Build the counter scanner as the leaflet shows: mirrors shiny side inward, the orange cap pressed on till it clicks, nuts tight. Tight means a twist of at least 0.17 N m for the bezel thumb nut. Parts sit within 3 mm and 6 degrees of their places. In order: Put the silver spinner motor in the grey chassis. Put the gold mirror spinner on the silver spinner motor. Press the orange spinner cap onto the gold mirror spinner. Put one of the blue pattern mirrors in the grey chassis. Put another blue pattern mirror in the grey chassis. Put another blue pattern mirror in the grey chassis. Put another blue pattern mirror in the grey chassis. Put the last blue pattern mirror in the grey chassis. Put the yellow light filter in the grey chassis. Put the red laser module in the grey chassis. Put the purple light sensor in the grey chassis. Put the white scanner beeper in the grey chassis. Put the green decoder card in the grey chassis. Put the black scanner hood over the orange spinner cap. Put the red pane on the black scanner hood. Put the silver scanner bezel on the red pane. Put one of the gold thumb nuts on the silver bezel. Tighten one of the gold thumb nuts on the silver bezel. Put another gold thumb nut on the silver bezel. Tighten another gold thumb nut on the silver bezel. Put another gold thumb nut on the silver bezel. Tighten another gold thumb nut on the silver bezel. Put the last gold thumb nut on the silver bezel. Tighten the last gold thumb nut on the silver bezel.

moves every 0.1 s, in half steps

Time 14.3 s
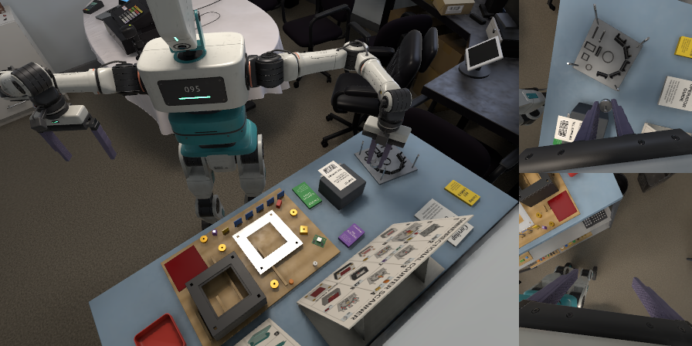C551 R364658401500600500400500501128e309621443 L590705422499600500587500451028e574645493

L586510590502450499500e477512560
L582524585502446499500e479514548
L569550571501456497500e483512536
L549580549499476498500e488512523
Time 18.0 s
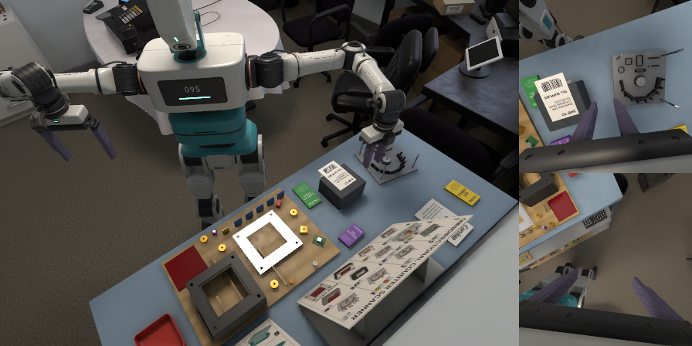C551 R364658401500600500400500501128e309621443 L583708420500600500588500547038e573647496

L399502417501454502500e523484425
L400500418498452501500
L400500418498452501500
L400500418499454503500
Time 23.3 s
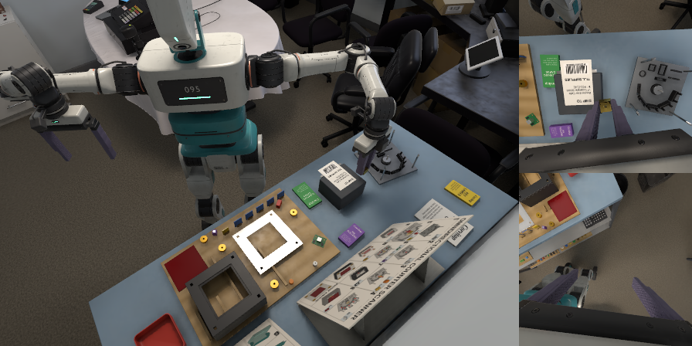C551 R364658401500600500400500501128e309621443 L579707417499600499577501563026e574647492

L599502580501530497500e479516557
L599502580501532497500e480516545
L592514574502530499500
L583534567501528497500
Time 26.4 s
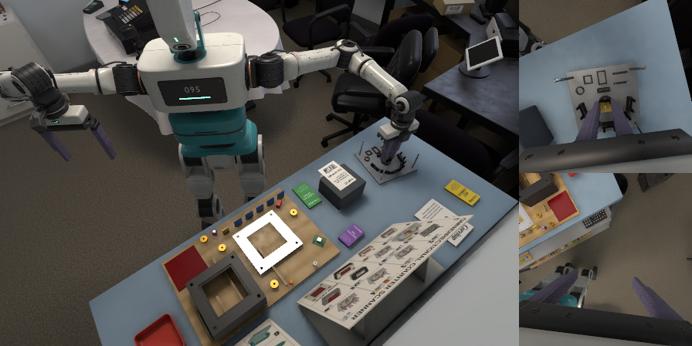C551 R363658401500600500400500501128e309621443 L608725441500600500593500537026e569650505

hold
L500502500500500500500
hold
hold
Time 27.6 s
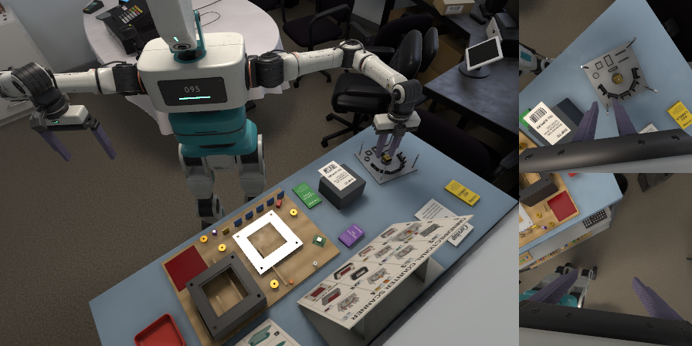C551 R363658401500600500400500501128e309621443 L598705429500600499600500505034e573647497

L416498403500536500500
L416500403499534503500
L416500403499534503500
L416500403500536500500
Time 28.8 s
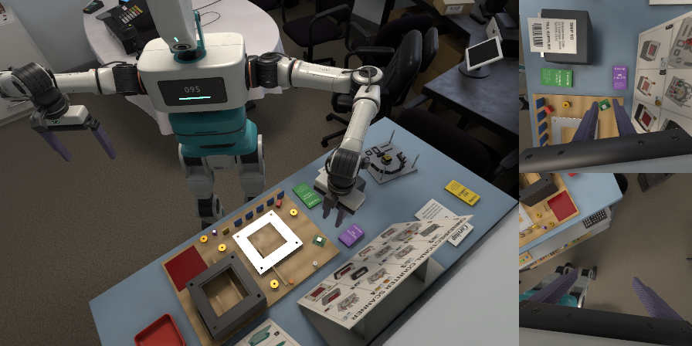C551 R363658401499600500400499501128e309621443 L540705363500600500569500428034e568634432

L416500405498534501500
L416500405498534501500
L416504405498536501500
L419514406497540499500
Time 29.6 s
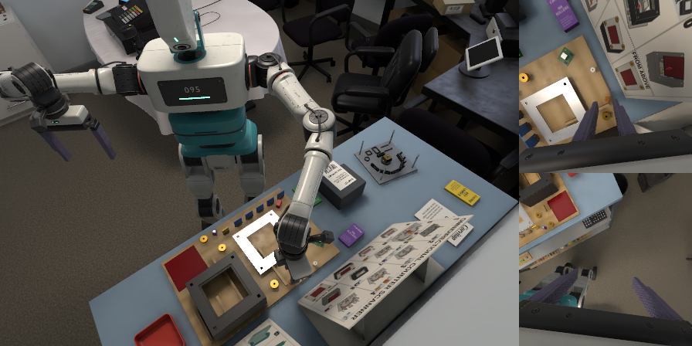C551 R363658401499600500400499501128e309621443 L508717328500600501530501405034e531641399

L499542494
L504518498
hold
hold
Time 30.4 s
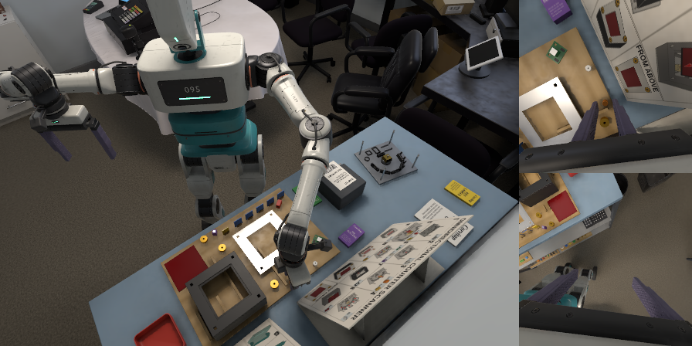C551 R364658401500600500400500501128e309621443 L509725327499600500531500405034e529645398

L501524502
L501514502
L500504500
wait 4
L500500500500500500476
hold
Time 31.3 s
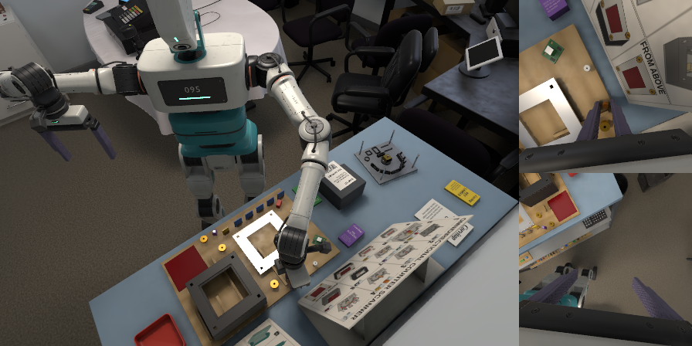C551 R364658401500600500400500501128e309621443 L509728327500600500530500405024e529646398

hold
hold
hold
hold
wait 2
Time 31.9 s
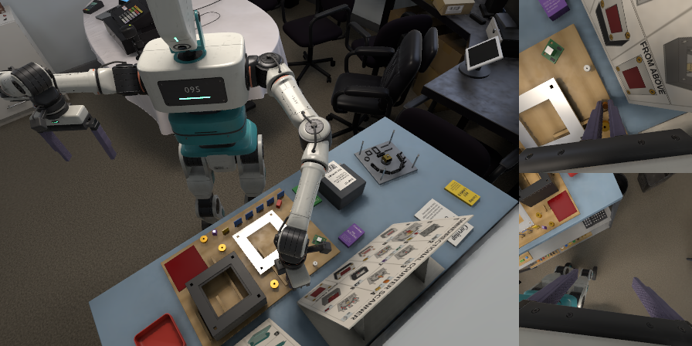C551 R364658401500600500400500501128e309621443 L509728327500600500530500405013e529646398

L500490500
L500474500
L505448507
L516420517
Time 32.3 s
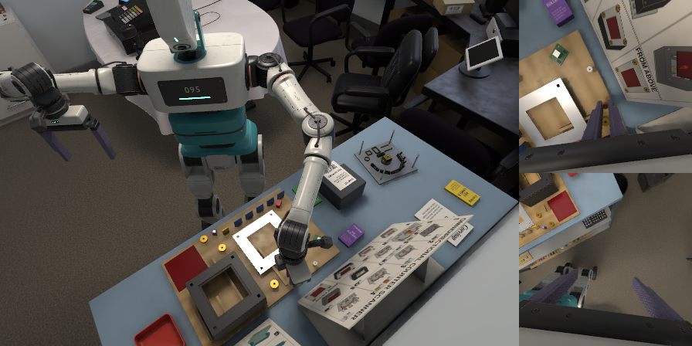C551 R363658401500600500400500501128e309621443 L509722328500600500530500405013e531643399

L533414536500498500500
L554430562e585452551
L572458582503498501500
L580482592
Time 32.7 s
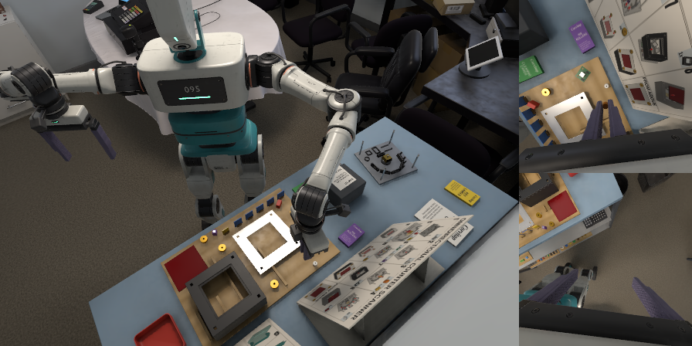C551 R364658401500600500400500501128e309621443 L520707340500600499531499405013e549634410

L584498595
L584502595503498501500
L584502597
L584502597
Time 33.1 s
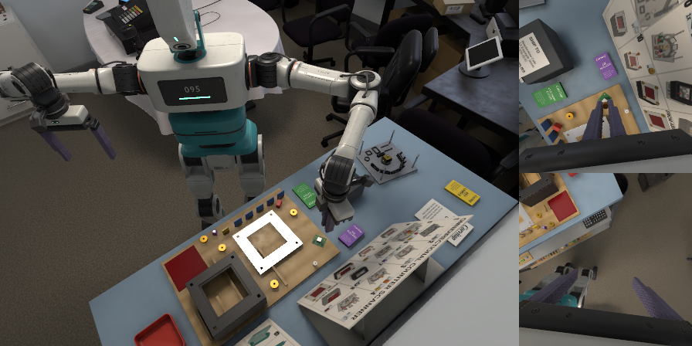C551 R364658401500600500400500501128e309621443 L540707363499600499532499405013e567635431

L584502595
L584502595502498499500
L584502597
L584502595
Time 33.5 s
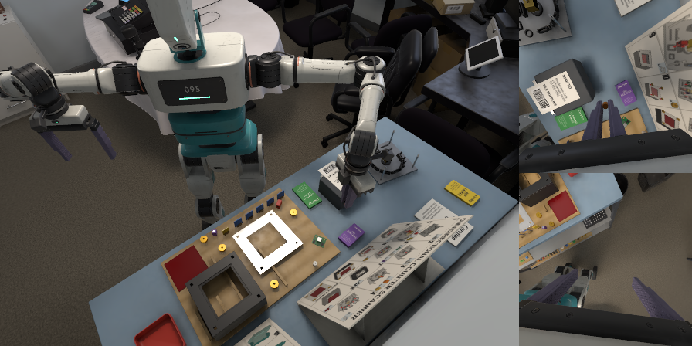C551 R364658401500600500400500501128e309621443 L558707384499600499533499406013e576638455

L584500595
L584500595502498499500
L583502593e495520596
L581502594502498499500e490522589
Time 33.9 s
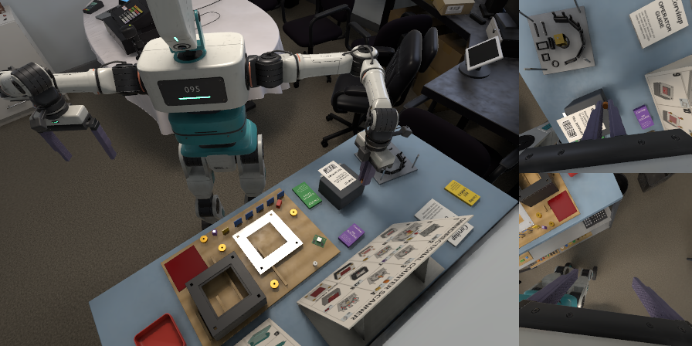C551 R364658401500600500400500501128e309621443 L577707405499600499534499406013e577642478

L581500594e484522585
L584500595502498499500e481518578
L583502593e479514568
L583504593e477514560
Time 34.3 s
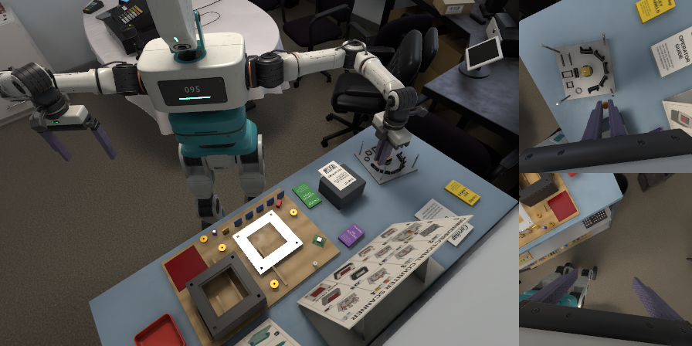C551 R364658401500600500400500501128e309621443 L595707425499600499535500406013e573646496

L579514588e478512551
L571536581502498499500
L551548559
L528546530
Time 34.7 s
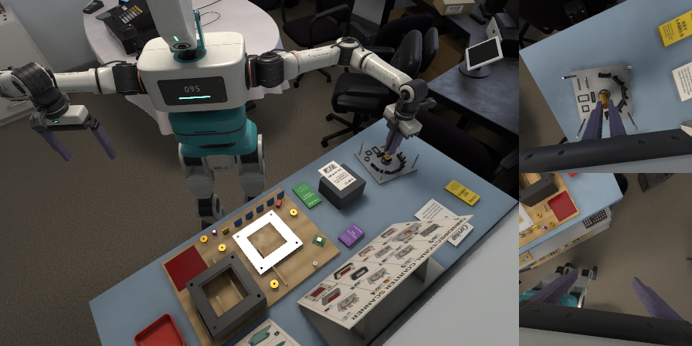C551 R364658401500600500400500501128e309620443 L608715441499600500536500407013e569648504

L510534509
hold
L500502500
hold
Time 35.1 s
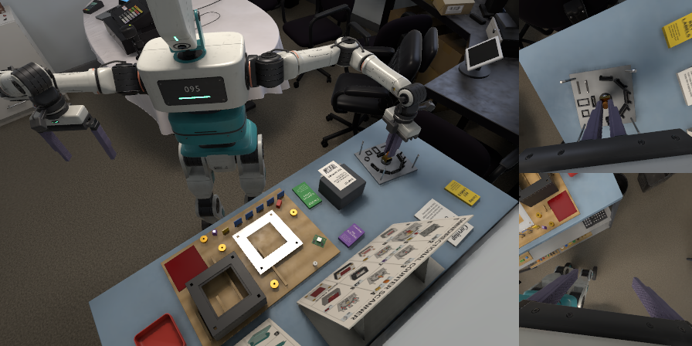C551 R364658401500600500400500501128e309620443 L609718441500600500536500407013e569648505

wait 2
L500502500
L500506500499500498500
L500508500
L500508500
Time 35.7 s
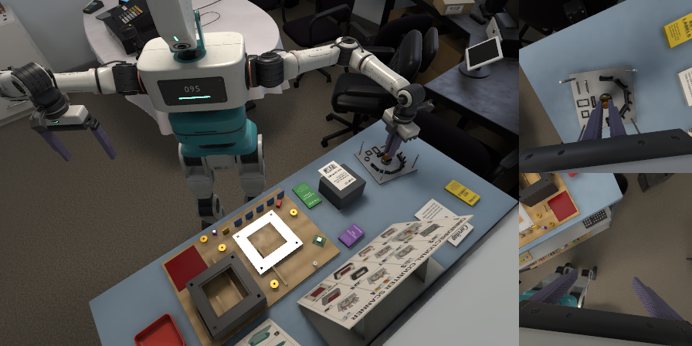C551 R364658401500600500400500501128e309620443 L609719441500600500536500407013e569648505

L500510500
L500510500
L500508500
L500508500
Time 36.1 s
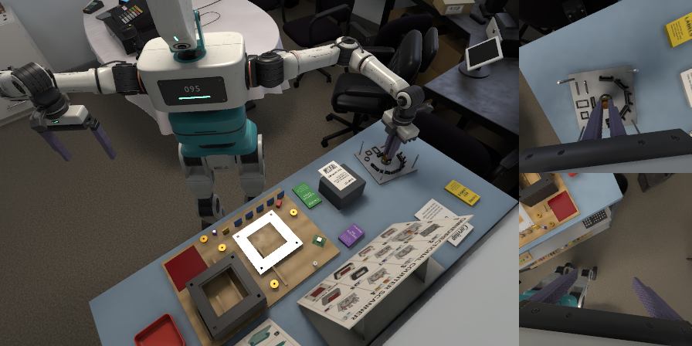C551 R364658401500600500400500501128e309620443 L609721441500600500536499407013e569648505

L500512500e501508497
hold
L500506500
L500500500
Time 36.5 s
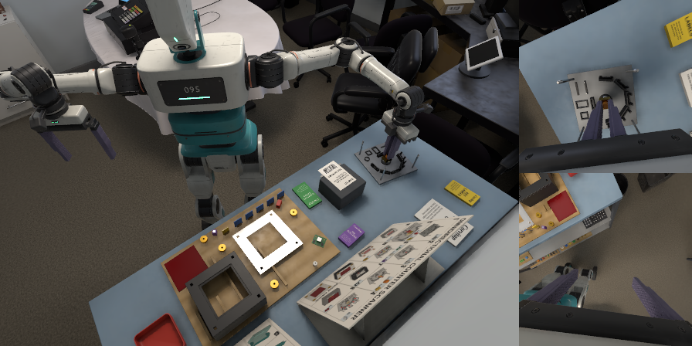C551 R363658401500600500400500501128e309621443 L609721441500600500536499407013e569649505

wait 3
L500500500500500500514
L500500500500500500509
hold
hold
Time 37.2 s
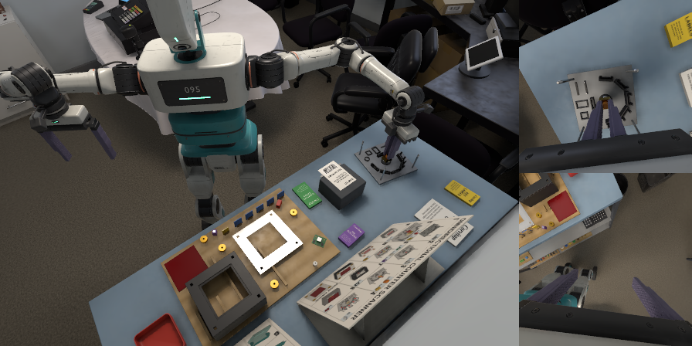C551 R364658401500600500400500501128e309621443 L609721441500600500536500407013e569649505

hold
hold
hold
hold
L500492500
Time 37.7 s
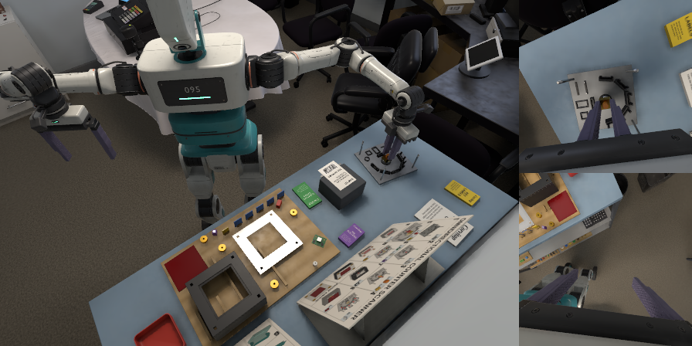C551 R364658401500600500400500501128e309621443 L609721441500600500536500407022e569649505

L497470499
L481454491500498500500
L444450476500494500500e499498503
L412460461501494502500e501502497
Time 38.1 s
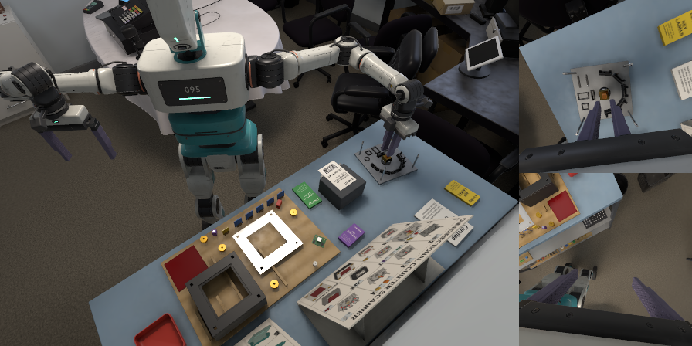C551 R364658401499600500400500501128e309621443 L603713439501600499538499407022e569648506

L393478452501494502500e504504490
L382494448500494500500e508500483
L380500447500494500500e513496475
L380500447501494502500e520496455
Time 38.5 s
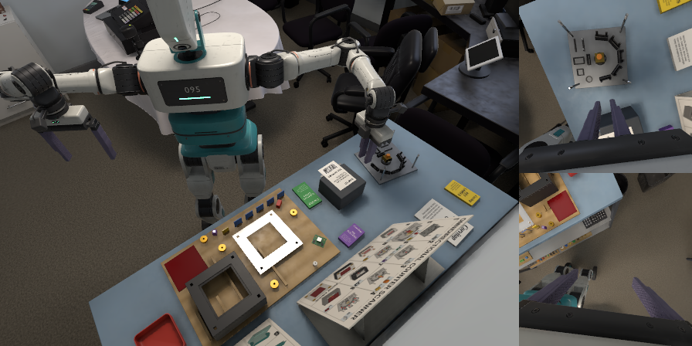C551 R364658401500600500400500501128e309621443 L578710428502600500542499409022e570648503

L379500445e524490440
L379502445499496503500e526486433
L380502447499494503500e524484414
L380500447499494503500
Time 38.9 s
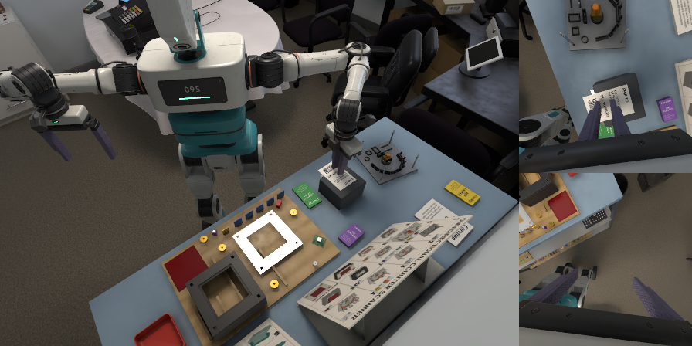C551 R364658401499600500400499501128e309621443 L553710416501600500545499411022e576645487

L379502445499494503500
L380502447499494503500
L379500445499494503500
L379500445
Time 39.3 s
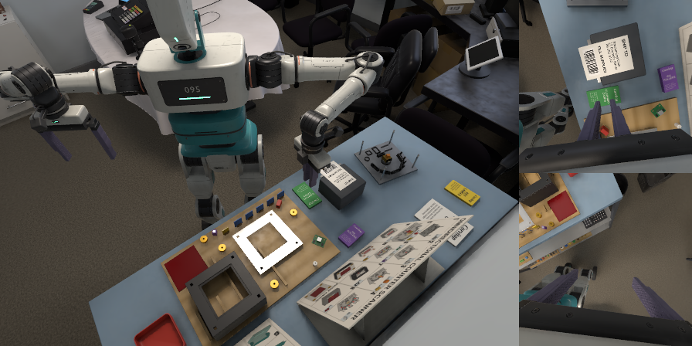C551 R364658401499600500400499501128e310621443 L527710405501600500549499413022e577639459

L379500445501496502500e463468357
L379500445499494503500e446466362
L379500445499494503500
L377500446499494503500
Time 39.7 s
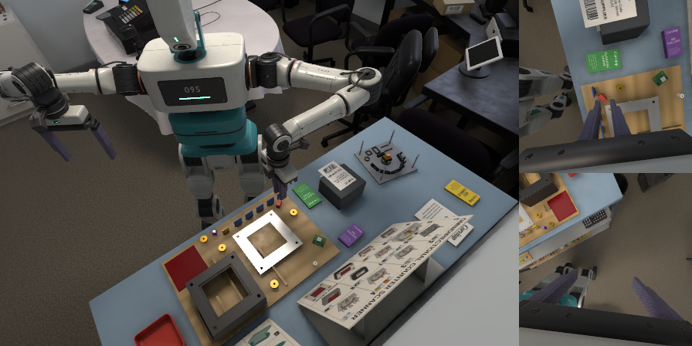C551 R364658401499600500400499501128e310621443 L504710394501600500552499415022e565633428

L379500445499494503500
L382506446499494503500
L387514448499494503500
L403526456
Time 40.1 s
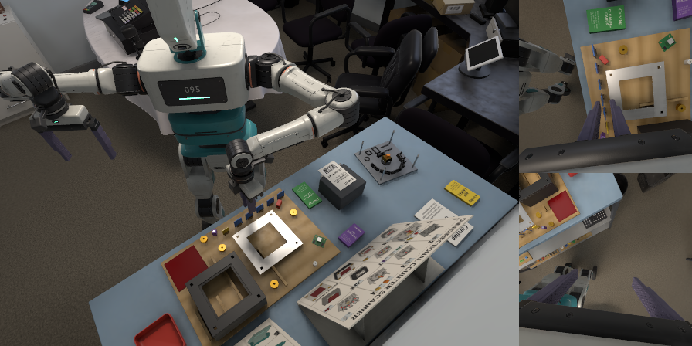C551 R363658401499600500400499501128e310621443 L475711382501600501556500417022e545632407

L438534472
L471532484e471508484
L491520493e491502495
hold
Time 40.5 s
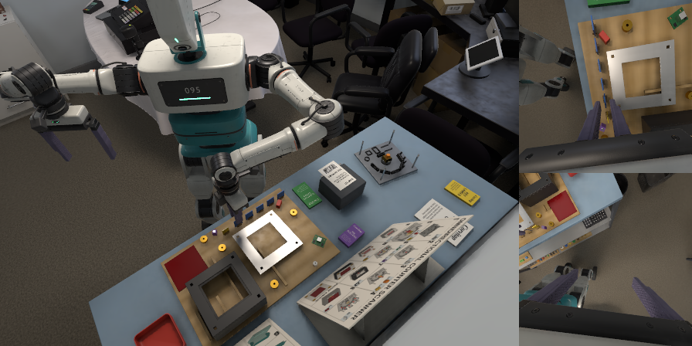C551 R364658401499600500400499501128e310621443 L467717378500600501557500418022e536635401

hold
hold
L502512499500498500491
L503524501
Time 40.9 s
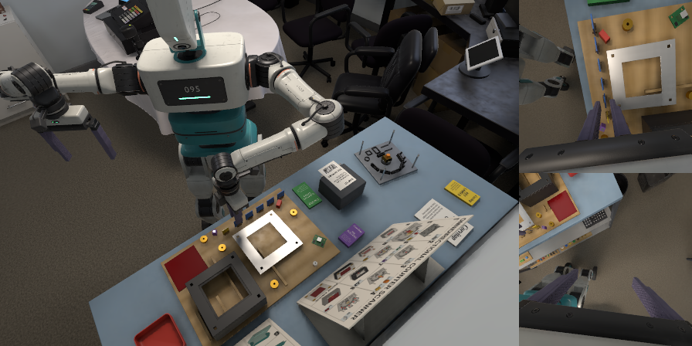C551 R364658401500600500400500501128e309621443 L467718378500600500557500418022e536635401

L501528502
L501526502
L500516500
hold
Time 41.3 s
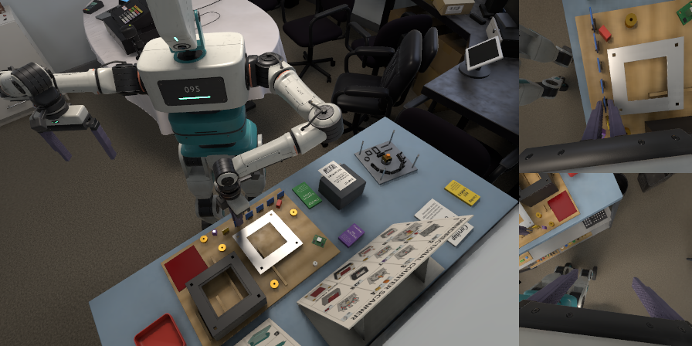C551 R364658401500600500400500501128e309621443 L467723378500600500558500418013e536638401

L500500500
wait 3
L500500500498500501487
hold
hold
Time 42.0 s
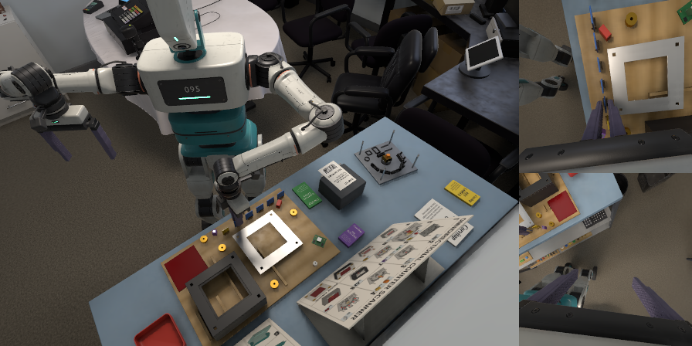C551 R364658401500600500400500501128e309621443 L467723378500600499557500418013e536638401

hold
hold
hold
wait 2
L500494500
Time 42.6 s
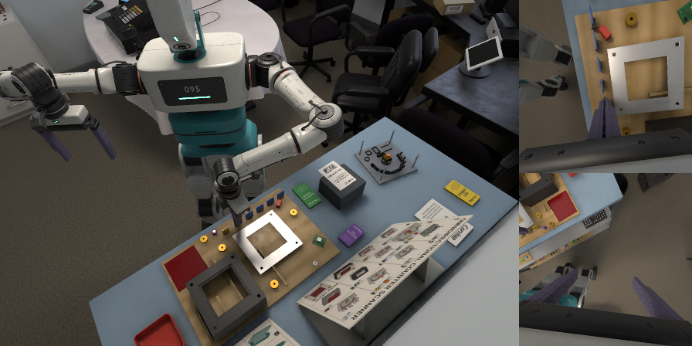C551 R364658401500600500400500501128e309621443 L467723378500600500557500418002e536638401

L500482500
L503464501500496500500
L505448502502492499500
L524434510504486500500
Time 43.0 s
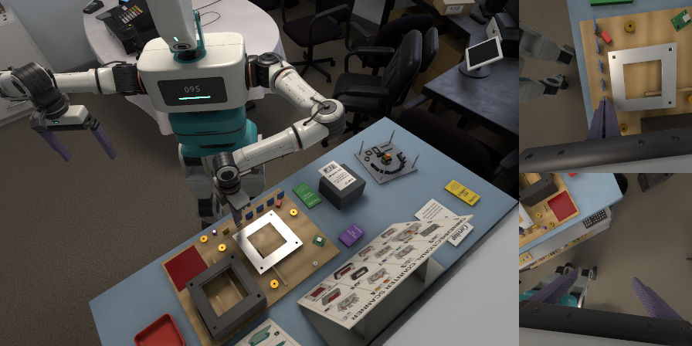C551 R364658401500600500400500501128e309621443 L467716378500600500560500420002e538634402

L551424524505478502500
L581436537504474505500
L604466545504474505500
L616488549506476504500
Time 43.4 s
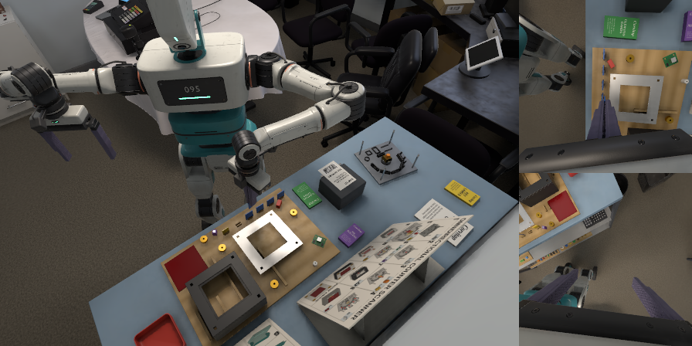C551 R364658401500600500400500501128e309621443 L484703385496600502573504432002e555630415

L619498550505478502500e591508611
L617502550505478502500
L617502550505478502500
L620502551505480502500
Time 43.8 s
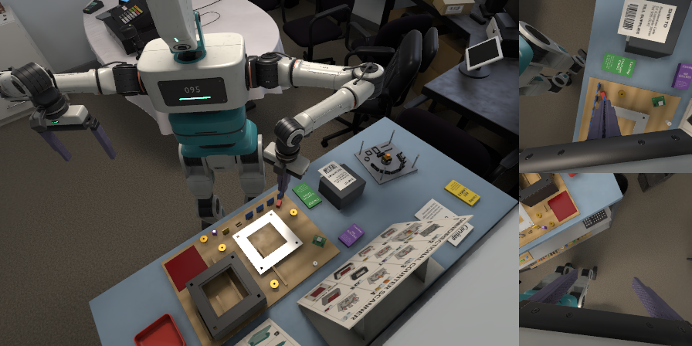C551 R363658401500600500400500501128e309621443 L506703395493600503582508444002e572634442

L621502551503480503500
L619502550503478503500
L619502550503478503500
L621502549503478503500
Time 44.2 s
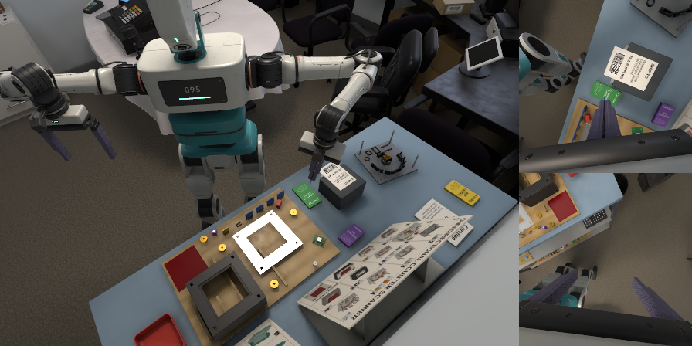C551 R364658401500600500400500501128e309621443 L535703407488599504591513460002e578641471

L621502549503478503500
L621502549503478503500e485524582
L621502549503478503500e483526568
L621502549503478501500e484516555
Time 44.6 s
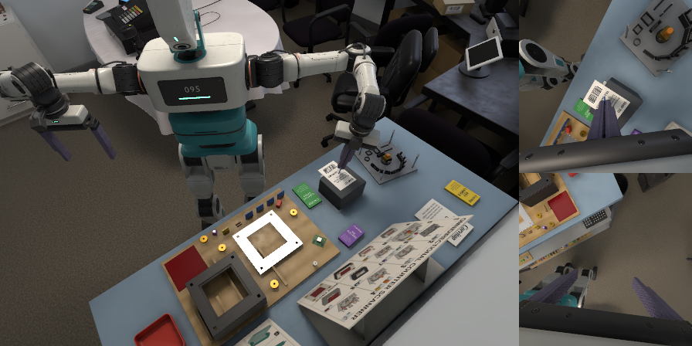C551 R364658401500600500400500501128e309621443 L561703418483599503596517476002e575646490

L621502551503480501500e487510540
L621502551503480503500e490502528
L622500548502478504500e496482517
L622502548501478502500e500484504
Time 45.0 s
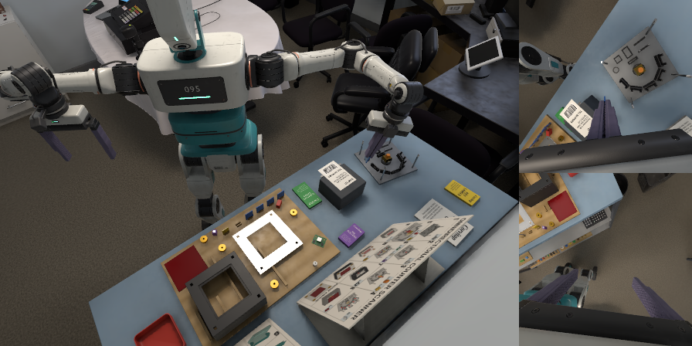C551 R364658401500600500400500501128e309621443 L587703428479598501597521492002e573646497

L621500549501478502500
L622502546501478502500
L622504548503478501500
L612520544503478501500e514496451
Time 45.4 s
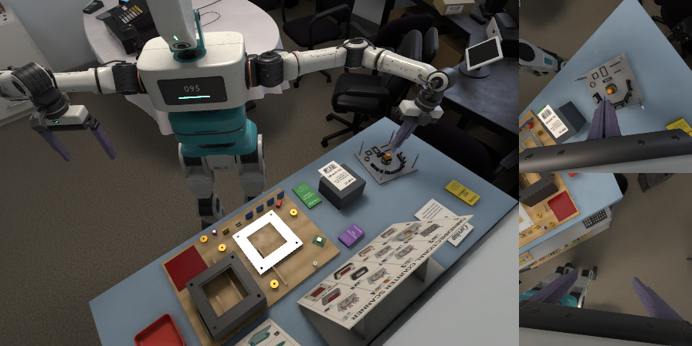C551 R364658401500600500400500501128e309620443 L612703439475597497596525509002e574643492

L594546538501480502500
L564560529500486500500
L530556515
L508538503
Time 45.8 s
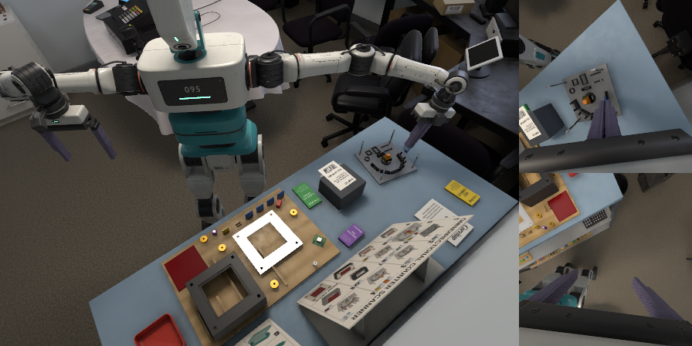C551 R364658401500600500400500501128e309621443 L626714445474596494594527519002e577643483

L500516500
L501504502
hold
hold
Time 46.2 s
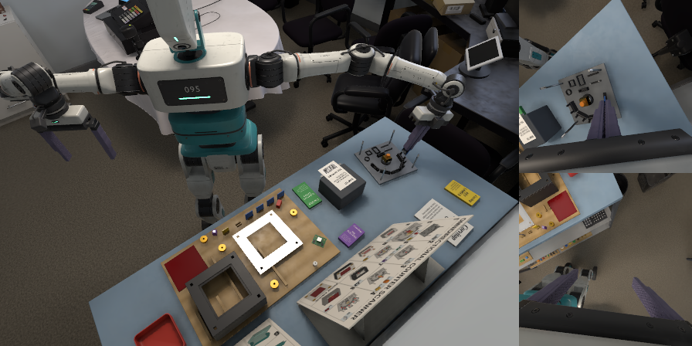C551 R364658401500600500400500501128e309621443 L626716445475597494595526519002e577644484

hold
L501502497
L501506497
L499508498
L497510499
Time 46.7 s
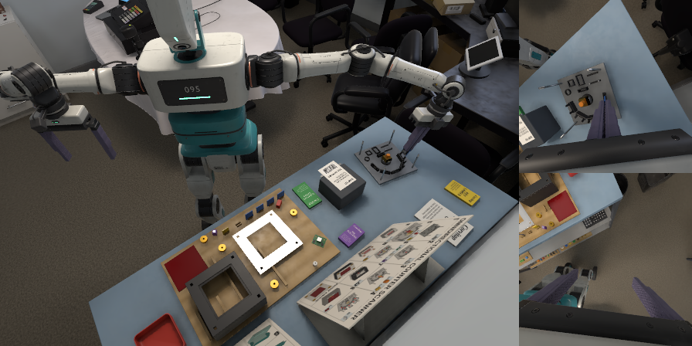C551 R364658401500600500400500501128e309621443 L626717445475597494595526519002e577644483

L497510499
L497510499
L497510499
L498510501
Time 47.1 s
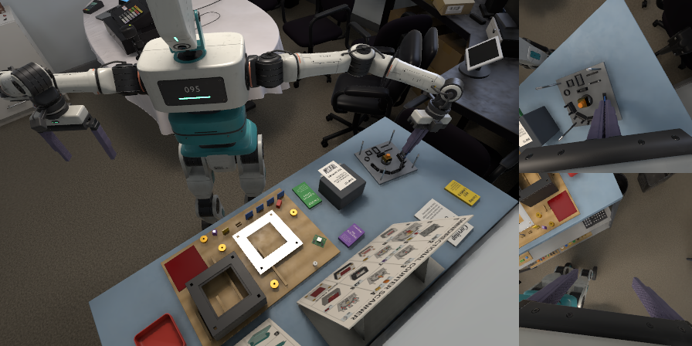C551 R364658401500600500400500501128e309621443 L625719444475597494595526519002e577644483

L498510501
L497510499
L497510499
L497510499
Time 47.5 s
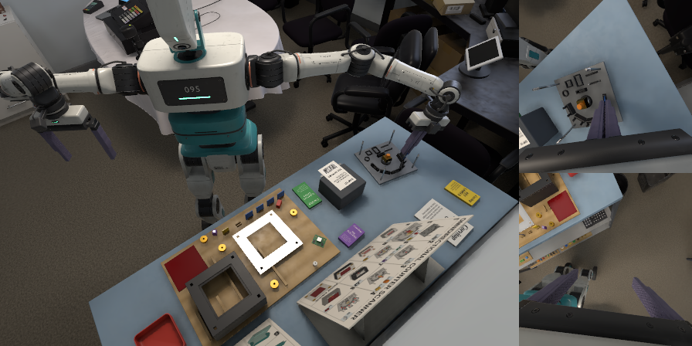C551 R364658401500600500400500501128e309621443 L625721444475597494595526519002e576644484

L497510499
L499506498
hold
L500500500
hold
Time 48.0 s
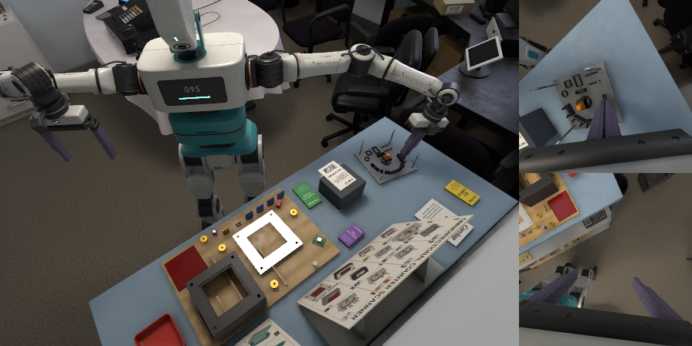C551 R364658401500600500400500501128e309621443 L624723444475597494595526519002e576644484

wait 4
L500500500500500500514
L500500500500500500511
hold
hold
hold
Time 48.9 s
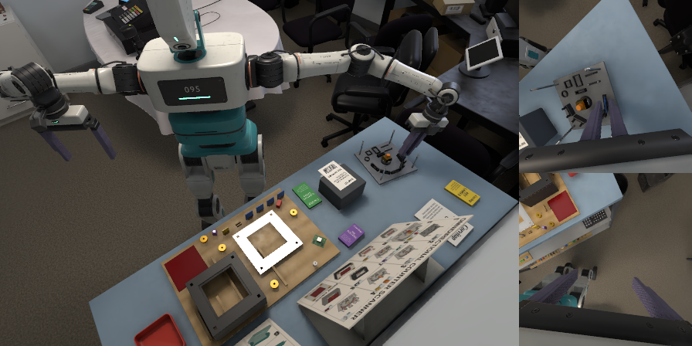C551 R364658401500600500400500501128e309621443 L624723444475597494595526519013e576644484

hold
L503488501500502500500
L507468501500504500500
L491450493501512497500
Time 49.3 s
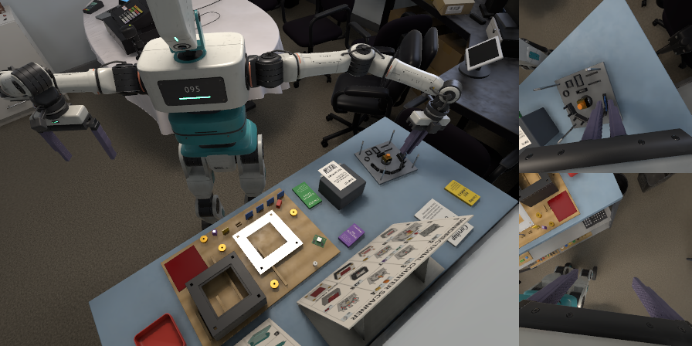C551 R364658401500600500400500501128e309621443 L625719444475597494595526517013e577644484

L459436480500522496500
L428444470501528493500
L404470463502526495500e484508550
L389492458500524496500
